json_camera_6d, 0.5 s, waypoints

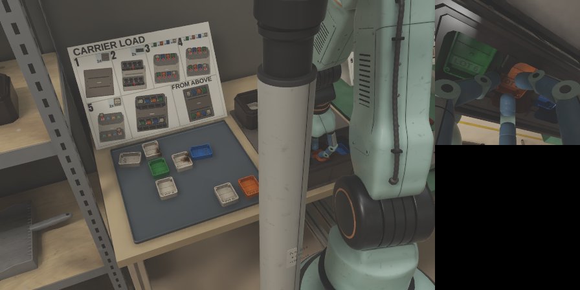R 257 16 980, 15 71 69, 92 -36 16, 19, tips 0 -18 147, 15 9 146, -15 9 146. Base. Camera 744, -2 -75 -67
{"arm": {"position": [0.257, 0.016, 0.980], "rotation": [-0.357, -0.614, 0.704, 0.921, -0.356, 0.157], "gripper": 0.019, "thumb": [0.000, -0.018, 0.147], "index": [0.015, 0.009, 0.146], "middle": [-0.015, 0.009, 0.146]}, "base": [0.000, 0.000, 0.000]}

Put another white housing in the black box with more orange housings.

{"arm": {"position": [0.174, 0.018, 0.939], "rotation": [-0.361, -0.614, 0.702, 0.929, -0.304, 0.212], "gripper": 0.019, "thumb": [0.000, -0.018, 0.147], "index": [0.015, 0.009, 0.147], "middle": [-0.015, 0.009, 0.147]}, "base": [0.000, 0.000, 0.000]}
